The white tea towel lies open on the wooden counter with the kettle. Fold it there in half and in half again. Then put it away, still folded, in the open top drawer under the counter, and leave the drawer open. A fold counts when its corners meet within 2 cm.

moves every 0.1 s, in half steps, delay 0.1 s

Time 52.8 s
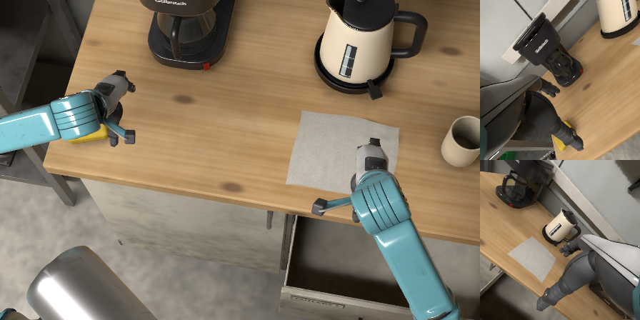C567 R545791363500600500518500598096t515488623i523605624m506606625e571787289 L435812408500600500482500402096t515512623i521394624m504394625e362789372

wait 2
Ri501500500
Ri502500500m501500500
Rm502500500
Rm502500500
hold
Ri501500500
hold
Ri500498501
R505508509500510500500t500505501i500491501m500494500
R513522521500524500500t500511501i500486501m500488500
R519532532500534500500t500512501i500488500m500488500
R520534534500538500500t500513500i500490500m500488500
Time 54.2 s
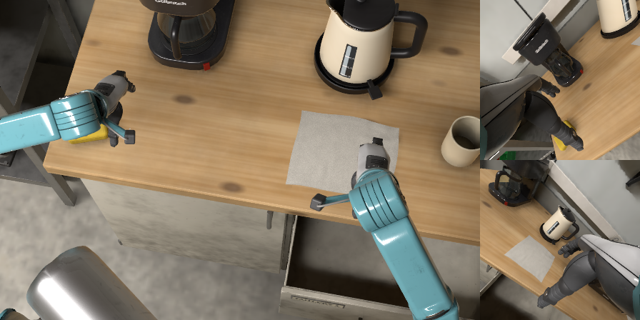C567 R546793365500600500526500597090t515493624i524596626m506600625e570787290 L435812408500600500482500402096t515512623i521394624m504394625e362789372

R521534533500540500500t500512500i500489500m500488500
R521534533501540498500t500512500i500489500m500488500
R521534533501538498500t500512500i500489500m500488500
R521534533500538500500t500511500i500495500m500488500
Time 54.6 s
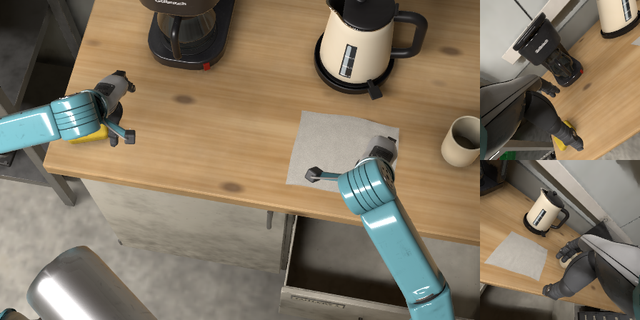C567 R551800372500600500552500585059t515509624i524582626m506584625e569787295 L435812408500600500482500402096t515512623i521394624m504394625e362789372

R521534533500538500500t500509500i500495500m500495500
R521534533501538498500t500502500i500496500m500496500
R521534533501538498500t500502500m500498500
R521534533500538500500t500507499i500495499m500494499
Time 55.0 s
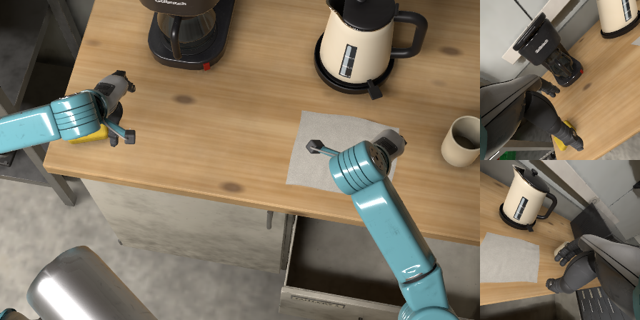C567 R555808379500600500573500568040t515520625i524574626m506575625e568787301 L435812408500600500482500402096t515512623i521394624m504394625e362789372

R519534532500538500500t500502500i500499500m500499500
R520534534501538498500e481498540
R520534534501538498500e480496539
R521534533501538498500i500501500
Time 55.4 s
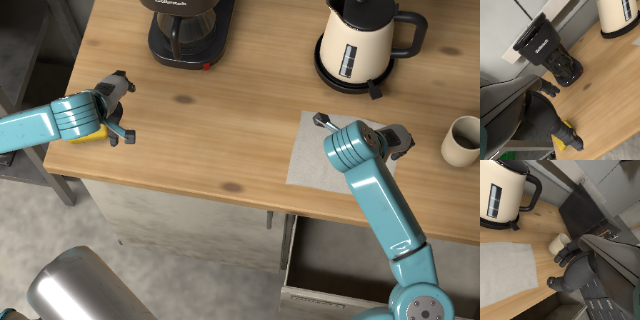C567 R560815386500600500589500545034t515523624i524571626m506572625e564787309 L435812408500600500482500402096t515512623i521394624m504394625e362789372

R521534533500538500500
R521534533502538501500
R519534532503538499500
R519534532501538498500
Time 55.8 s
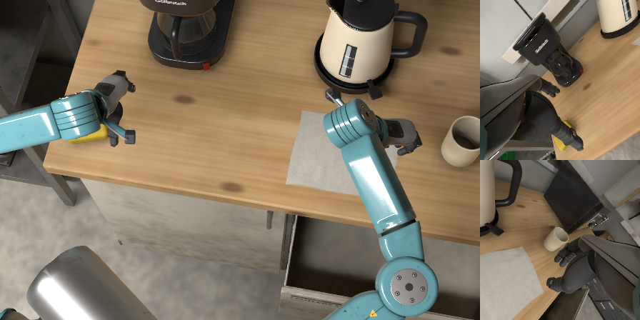C567 R564822393499600500598501519036t515522625i524572626m506572625e559788319 L435812408500600500482500402096t515512623i521394624m504394625e362789372

R520534534501538498500
R520534534500538500500
R514526523500528500500
R506512511501514498500
